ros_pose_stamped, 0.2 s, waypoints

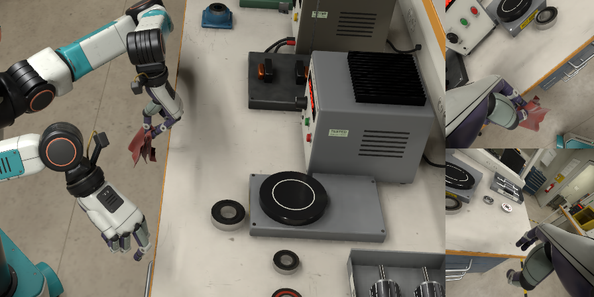R 670 49 122, 1 1 -100, 96 26 1, 50, tips 15 15 122, 24 80 123, 6 80 123, -9 31 78, -18 32 70. L 394 336 47, -31 -30 -90, -64 -63 43, 0, tips 16 -39 122, 24 -51 120, 5 -49 123, -8 -29 64, -17 -31 57. Camera 1336 -419 1075, -51 54 -67, 69 72 5
right_pose: {position: {x: 0.6700, y: 0.0486, z: 0.1216}, orientation: {x: -0.607, y: -0.794, z: -0.007, w: 0.002}}
right_gripper: {position: 0.0496}
right_thumb: {thumb_x: 0.0150, thumb_y: 0.0154, thumb_z: 0.1217}
right_index: {index_x: 0.0239, index_y: 0.0798, index_z: 0.1231}
right_middle: {middle_x: 0.0064, middle_y: 0.0803, middle_z: 0.1226}
right_ring: {ring_x: -0.0089, ring_y: 0.0313, ring_z: 0.0785}
right_little: {little_x: -0.0183, little_y: 0.0320, little_z: 0.0702}
left_pose: {position: {x: 0.3939, y: 0.3364, z: 0.0471}, orientation: {x: 0.900, y: -0.376, z: -0.085, w: 0.204}}
left_gripper: {position: 0.0000}
left_thumb: {thumb_x: 0.0157, thumb_y: -0.0389, thumb_z: 0.1222}
left_index: {index_x: 0.0242, index_y: -0.0511, index_z: 0.1201}
left_middle: {middle_x: 0.0048, middle_y: -0.0492, middle_z: 0.1233}
left_ring: {ring_x: -0.0076, ring_y: -0.0289, ring_z: 0.0641}
left_little: {little_x: -0.0169, little_y: -0.0309, little_z: 0.0565}

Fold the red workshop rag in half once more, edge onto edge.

right_gripper: {position: 0.0498}
right_thumb: {thumb_x: 0.0150, thumb_y: 0.0157, thumb_z: 0.1217}
right_index: {index_x: 0.0239, index_y: 0.0794, index_z: 0.1231}
right_middle: {middle_x: 0.0063, middle_y: 0.0798, middle_z: 0.1226}
right_ring: {ring_x: -0.0092, ring_y: 0.0314, ring_z: 0.0776}
right_little: {little_x: -0.0181, little_y: 0.0322, little_z: 0.0710}
left_pose: {position: {x: 0.4006, y: 0.3437, z: 0.0436}, orientation: {x: 0.900, y: -0.376, z: -0.085, w: 0.204}}
left_thumb: {thumb_x: 0.0180, thumb_y: -0.0614, thumb_z: 0.1119}
left_index: {index_x: 0.0205, index_y: -0.0403, index_z: 0.1154}
left_middle: {middle_x: 0.0048, middle_y: -0.0382, middle_z: 0.1171}
left_ring: {ring_x: -0.0079, ring_y: -0.0283, ring_z: 0.0628}
left_little: {little_x: -0.0165, little_y: -0.0310, little_z: 0.0573}
